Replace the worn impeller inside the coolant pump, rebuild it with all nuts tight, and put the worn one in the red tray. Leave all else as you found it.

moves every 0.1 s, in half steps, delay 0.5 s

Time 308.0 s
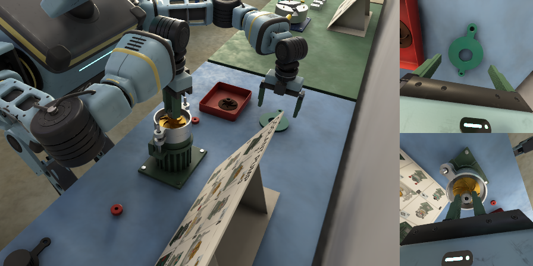C541 R485633419500600500438500578025e446596355 L568663470500600500590500455110e523604533

R500500500500606500500
R500500500500610500500e494480499
R500500500500612500500
R500500500500612500500
R500500500500612500500e494476501
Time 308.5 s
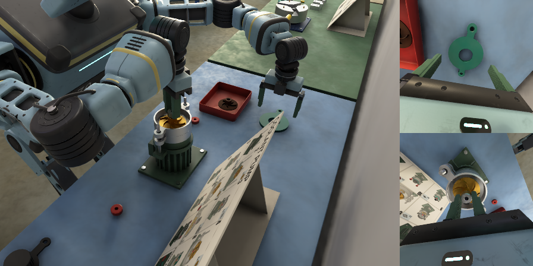C541 R485633419500600500447500585025e446595355 L568663470500600500590500455110e522604533

R500500500500612500500
R500500500500612500500
R500500500500612500500
R500500500500614500500e493472505
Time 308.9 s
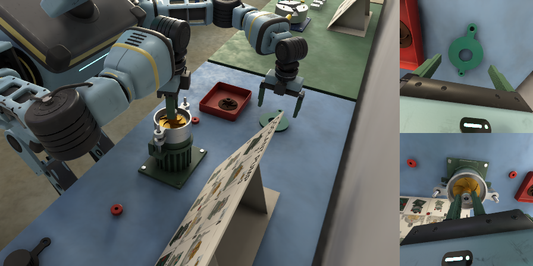C541 R485633418500600500524500597025e445591355 L568663470500600500590500455110e522604533

R500500500500614500500
R500500500500612500500
R500500500498612500500
R500502500498612500500
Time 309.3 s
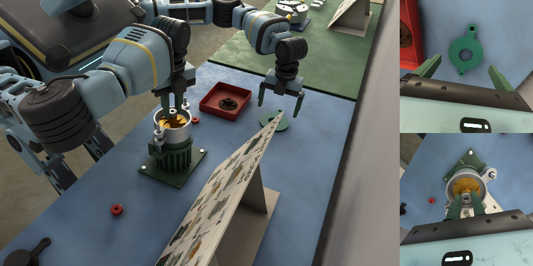C541 R485634418500600500588500548025e444587355 L568663470500600500590500455110e522604533

R500502500500612498500e491472507
R500502500500612498500
R500502500498612500500
R500502500498612500500
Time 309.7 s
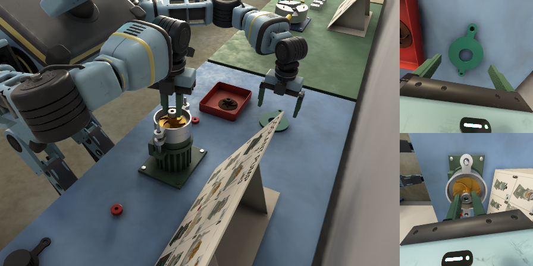C541 R484634418499600500590501457025e442581355 L568663470500600500590500455110e522604533

R500502500498612500500e490464512
R500502500498612500500
R500502500498612500500
R500502500498612500500
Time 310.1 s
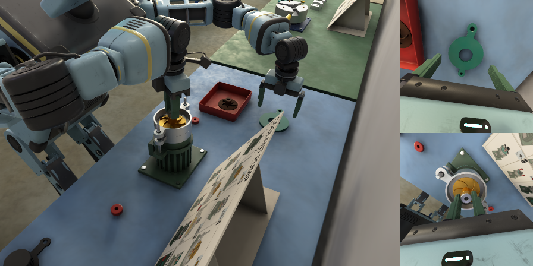C541 R484634419500600500529500404025e440575356 L568663470500600500590500455110e522604533

R500502500498612500500
R500502500500612500500e488464520
R500502500500610500500
R500502500500576500500
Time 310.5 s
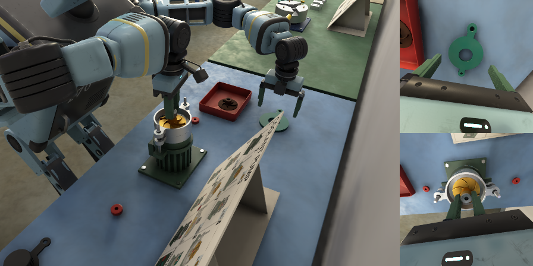C541 R484634419500600500458500409025e438570358 L568663470500600500590500455110e522604533

hold
hold
R500502500500500500500
hold
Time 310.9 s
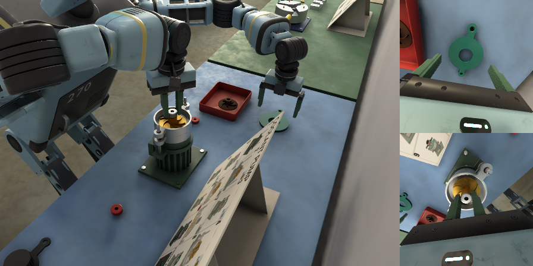C541 R484634419500600500402500480025e435562363 L568663470500600500590500455110e522604533

R500502500500500500510
R500502500500498500508
hold
hold
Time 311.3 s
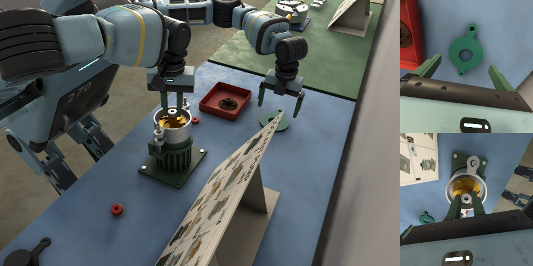C541 R484634419500600500400500504025e435560363 L568663470500600500590500455110e522604533

R500498498500496500500
R500498500500462500500e511526486
R500500500500418500500e518548475
R502502500500394500500
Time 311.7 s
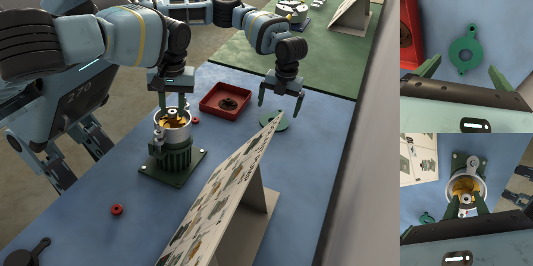C541 R484634419499600500400499504035e435561363 L568663470500600500590500455110e522604533

R502500500500388500500
R500498500500388500500
R500500500500388500500
R500500500500388500500e508526491
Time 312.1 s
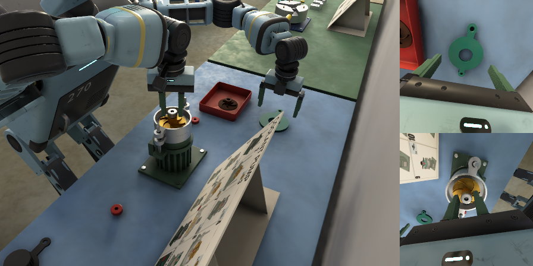C541 R484634419500600500400500492033e436563362 L568663470500600500590500455110e522604533

R500500500500388500500
R500500500500388500500
R500500500500388500500
R500500500500390500500e505514497
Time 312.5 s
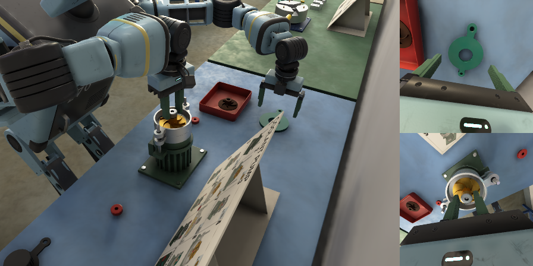C541 R485634419500600500437500423033e439572358 L568663470500600500590500455110e522604533

R500500500500392500500e502504500
R500500500500392500500
R500500500500390502500
R500500498500388500500e507522497
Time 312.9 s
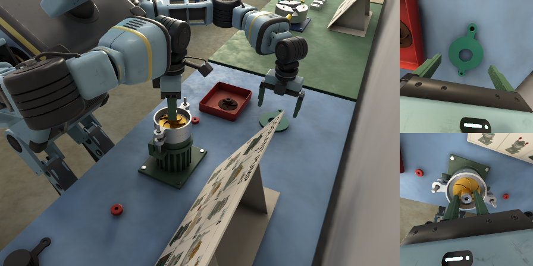C541 R485634419500600500525500403033e441580356 L568663470500600500590500455110e522604533

R500500500500388500500
R500500500500388500500
R500500500500388500500e508520501
R500500500500388500500
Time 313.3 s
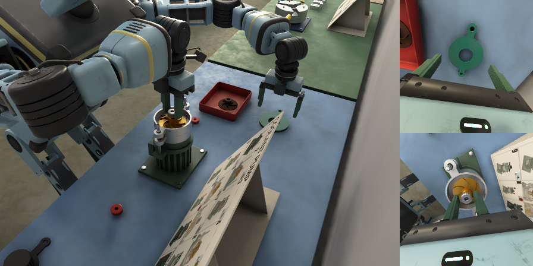C541 R485634419500600500582500443033e442581355 L568663470500600500590500455110e522604533

R500500500500388500500
R500500500500386500500e506516501
R500500500498388500500
R500500500500388500500
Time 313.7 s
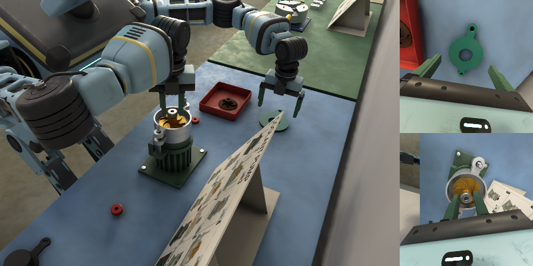C541 R485634418500600500598500522033e443586355 L568663470500600500590500455110e523604533

R500502500500388502500
R502500500500388502500
R500500500500388500500e506510503
R500500500500420500500
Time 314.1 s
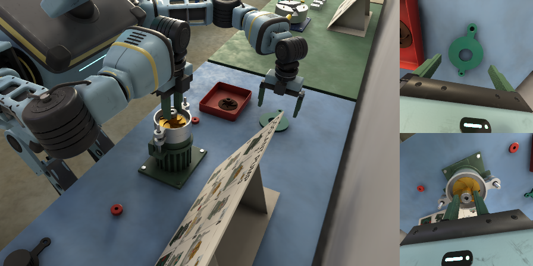C541 R485633418500600500539500592033e445591354 L568663470500600500590500455110e522604533

R500500500498466500500
hold
R500500500500500500500
hold
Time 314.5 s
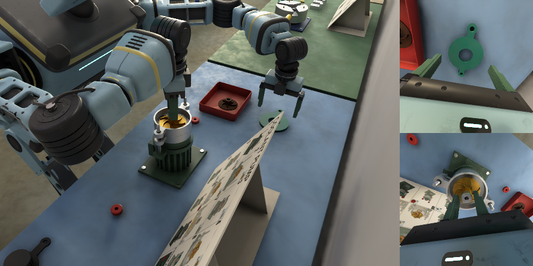C541 R485633418499600500469500595033e446595355 L568663470500600500590500455110e522604533

R500500500500500500467
hold
hold
hold
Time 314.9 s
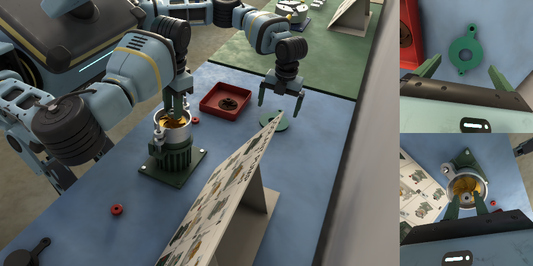C541 R485633419500600499437500578033e446595355 L568663470500600500590500455110e523605533

R500500498500502500500
R500500498500534498500
R500500498500578498500
R500500498500606498500
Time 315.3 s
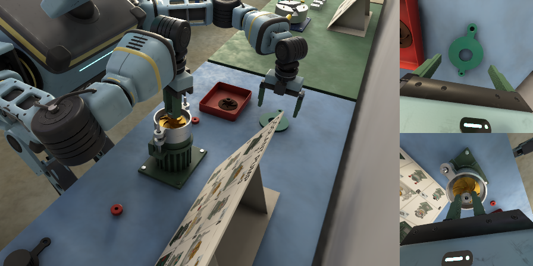C541 R485633419499600500437500578024e446595355 L568663470500600500590500455110e523605533

R500500498500612500500
R500502500500612500500e494478499
R500502500500614500500
R500502500502614500500
R500502500502612500500
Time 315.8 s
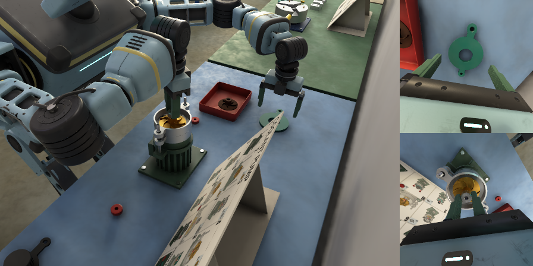C541 R485633419500600500460500592024e446595355 L568663470500600500590500455110e523605533

R502502500500612500500e492478499
R502502500500612500500
R502502500500612498500
R502502500500612498500
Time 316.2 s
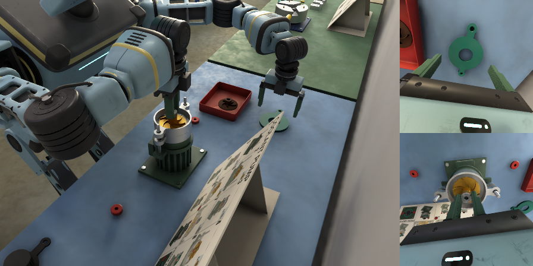C541 R485633418500600500541500591024e445591355 L568662470500600500590500455110e522604532

R502502500500612498500e491474503
R502502500500614498500
R504502501500614498500
R504502501500612498500e491472505
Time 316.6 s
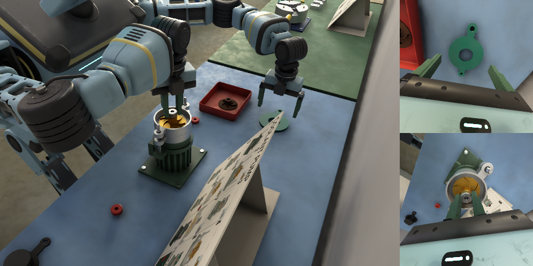C541 R485633418500600500595500531024e443587355 L568663470500600500589500455110e522604533

R504502501500612498500
R504502501500612498500
R504502501500612498500
R504502499500612498500e490470509
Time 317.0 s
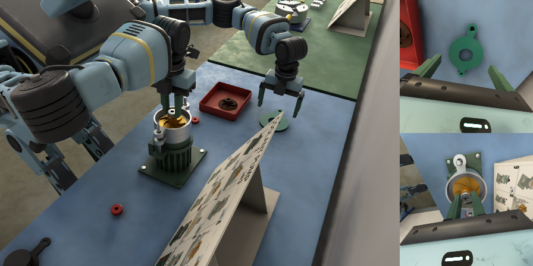C541 R484633418500600500587500450024e442582355 L568663470500600500590500455110e522605533

R504502499500614498500
R504502499500614498500
R504502499500612500500
R504502499500612500500e489468514
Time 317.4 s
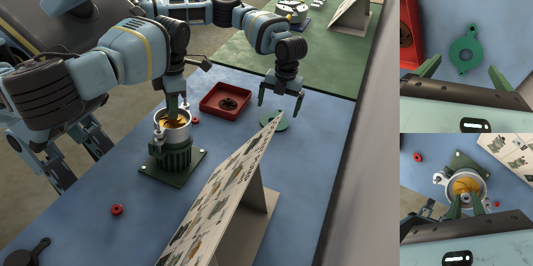C541 R484634418500600500521500402024e440577356 L568663470500600500590500455110e522604533

R504502499500612498500
R505502497500612498500
R505502497500580500500
R503502496500536500500
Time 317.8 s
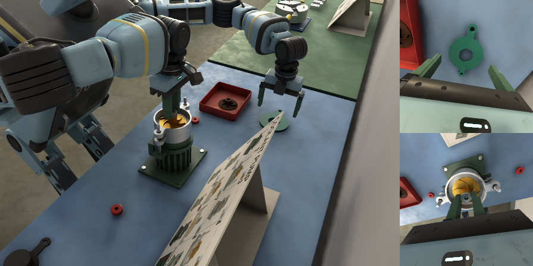C541 R484634419500600500442500419024e438571358 L568663470500600500590500455110e522604533

hold
hold
R503502496498498500510
R503502496498498500508
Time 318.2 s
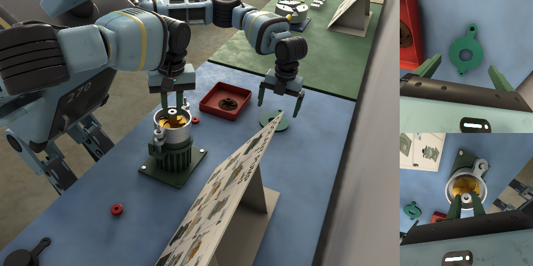C541 R484634419500600501400500496024e436563361 L568663470500600500590500455110e522604533

hold
hold
R500500502500498500500
R500500502500466500500
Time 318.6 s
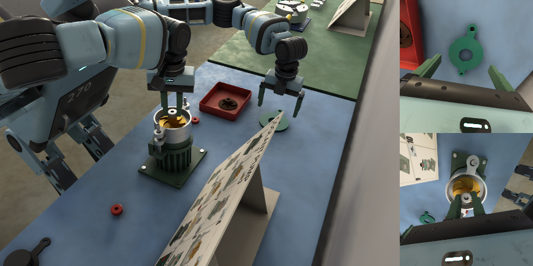C541 R484634419500600501400500504024e436563362 L568663470500600500590500455110e522604533

R500500500500422500500e506518489
R500500500500396500500
R500500500500390500500
R500500500500388500500
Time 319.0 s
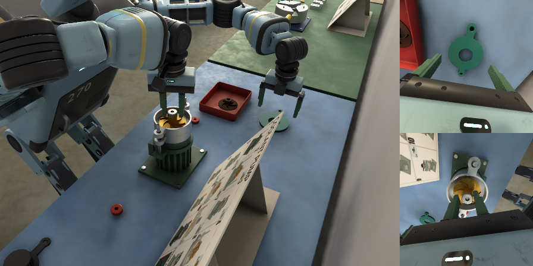C541 R485634418500600500400500504032e436563362 L568663470500600500590500455110e523604533

R500500500500388500500
R500500500500388500500e508526491
R500500500500388500500
R500500500500388500500
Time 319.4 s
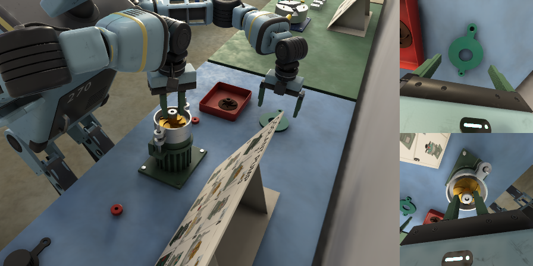C541 R485634418500600500409500458032e437567360 L568663470500600500590500455110e522604533

R500500500500388500500e509526493
R500500500500390500500
R500500500500390500500
R500502500500388500500e505520495
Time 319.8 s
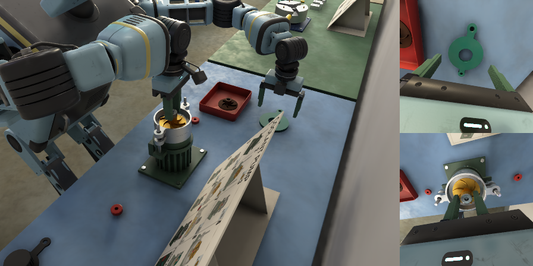C541 R485634418500600500480500402032e440575357 L568663470500600500590500455110e523605533

R498500500500388500500
R498500500500388500500
R500500500500388500500
R500500500500388500500
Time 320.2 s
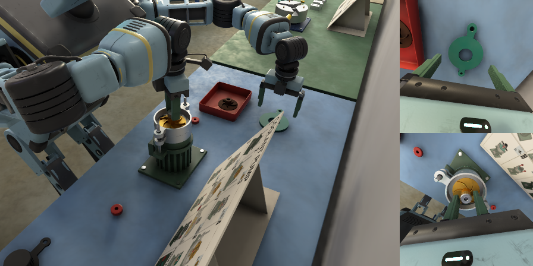C541 R485634418500600500550500414032e441579356 L568663470500600500590500455110e522604533

R500500500500388498500e504516499
R500502500500388500500
R500500500498388500500
R500500500498388500500
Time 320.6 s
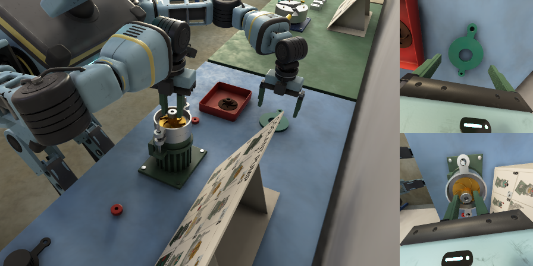C541 R485634418500600500598500479032e442584355 L568663470500600500590500455110e522604533

R500500500500388500500e504514501
R500502500500390500500
R500500500500390500500
R500498502500420500500
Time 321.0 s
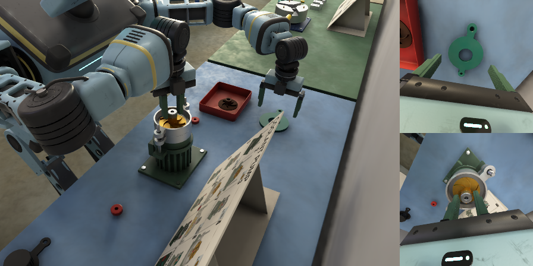C541 R485634418500600500575500566032e444590354 L568663470500600500590500455110e522604533

R500500500500466500500
R500500500
hold
R500500500500500500468
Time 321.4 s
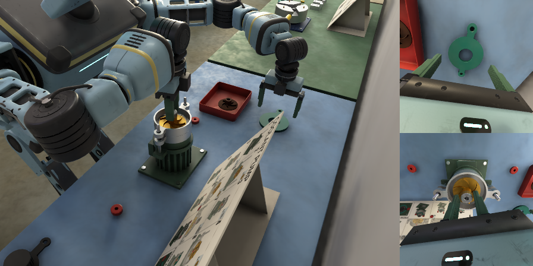C541 R485634418500600500502500600032e445594354 L568663470500600500590500455110e523605533

R500500500 L500512500
L500528500
L498546502e500514500
L498554502e500516498
L498548500
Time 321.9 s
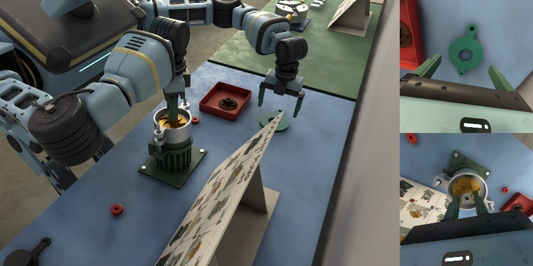C541 R485634418500600501477499597032e445595354 L568663470500600500590500455110e523605533

R500500500498502500500 L498534500
R500500500498534500500 L500518500
R500500498498578500500
R500500498498604500500e496478501
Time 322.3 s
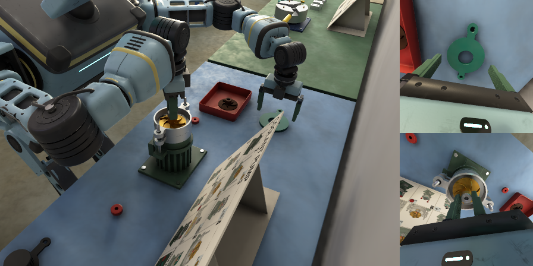C541 R485634418500600501477499597025e445595354 L568668471500600500590500455110e523607533

R500500498498610500500
R500500498500612500500
R500500498500612500500e495478503
R500500498500612500500
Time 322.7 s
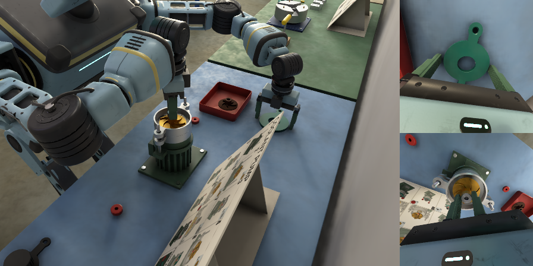C541 R485634418500600501486499599025e445594354 L567676470500600500590500455110e523610532

R500500498500612500500
R500500498500612500500
R500500498500612500500e493476503
R500500498500612500500
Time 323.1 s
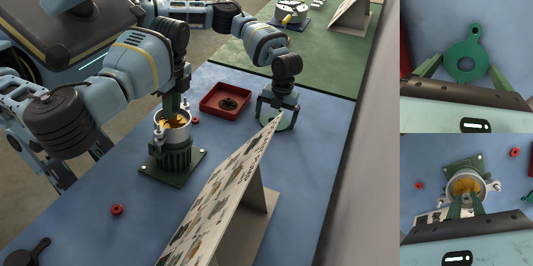C541 R484634419500600500561500579025e444591354 L568676471500600500590500455110e523610532

R500500498500612500500
R500502498500612500500e491474503
R500502498500612498500
R500502498500612498500 L500500500
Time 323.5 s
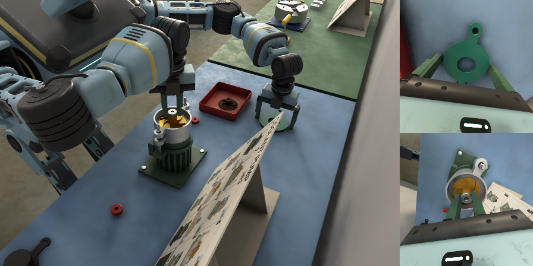C541 R484634419500600500600500508025e443586355 L568676471500600500590500455110e523610532

R500502498500612500500
R500502498500612500500e490470509
R500502498500612500500
R500502498500612500500
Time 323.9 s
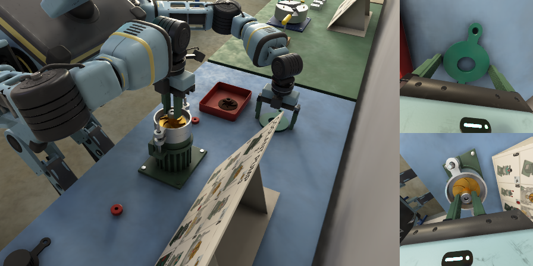C541 R484634419500600500566500425025e441580356 L568676471500600500590500455110e523610532

R500502498500612500500
R500502498500614498500
R500502500500614500500e488464514
R500500500500614500500
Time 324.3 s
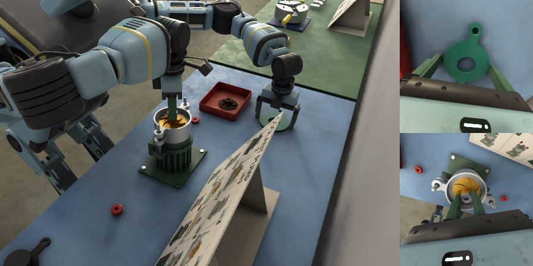C541 R484634419500600500500500400025e440576356 L567676471500600500590500455110e523610532

R500500500500614500500
R500500500500582500500
R500500500500538500500
hold
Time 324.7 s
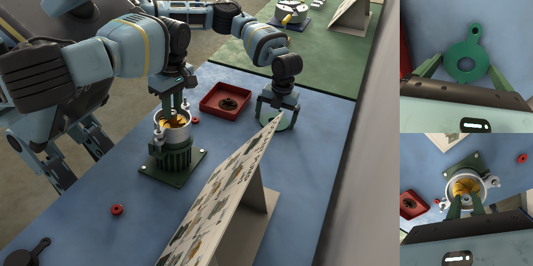C541 R485634418500600500420500440025e437568359 L568676471500600500590500455110e523610532

hold
R500500500500502500514 L500500500500498500460
L500500500500498500460
L500500500500500500460
